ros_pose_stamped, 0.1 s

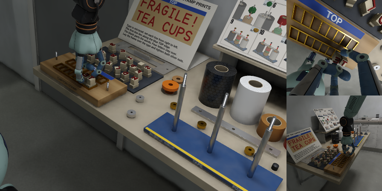R 337 -21 62, 1 4 -100, 0 -100 -4, 39, tips 0 28 102, 23 13 147, -23 14 147. Base. Camera -232 -695 589, 66 50 -56, 66 -74 11
pose: {position: {x: 0.3368, y: -0.0212, z: 0.0615}, orientation: {x: -1.000, y: -0.002, z: -0.003, w: 0.018}}
gripper: {position: 0.0387}
thumb: {thumb_x: 0.0000, thumb_y: 0.0284, thumb_z: 0.1023}
index: {index_x: 0.0230, index_y: 0.0134, index_z: 0.1469}
middle: {middle_x: -0.0235, middle_y: 0.0135, middle_z: 0.1466}
base: {forward: 0.0000, left: 0.0000, turn_left: 0.000}

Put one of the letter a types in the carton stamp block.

pose: {position: {x: 0.3368, y: -0.0212, z: 0.0645}, orientation: {x: -1.000, y: -0.002, z: -0.002, w: 0.018}}
gripper: {position: 0.0385}
index: {index_x: 0.0236, index_y: 0.0131, index_z: 0.1469}
middle: {middle_x: -0.0234, middle_y: 0.0133, middle_z: 0.1467}
